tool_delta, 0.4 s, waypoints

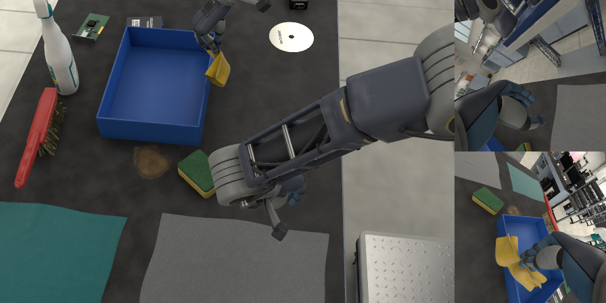R -17 787 865, 14 99 7, -88 16 -45, 0, tips 11 33 106, 18 41 105, 3 41 107, -11 38 102. L 109 801 473, -1 100 0, -75 -1 -67, 30, tips 13 -18 104, 18 -60 105, 3 -61 105, -10 -61 102. Camera 953, 1 80 59, 100 -1 0

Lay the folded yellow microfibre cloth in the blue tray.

R442522507498509558500t503524491i498488495m501492496r500500500 L500500500500500500501t500500500i500500500m500500500r500500500
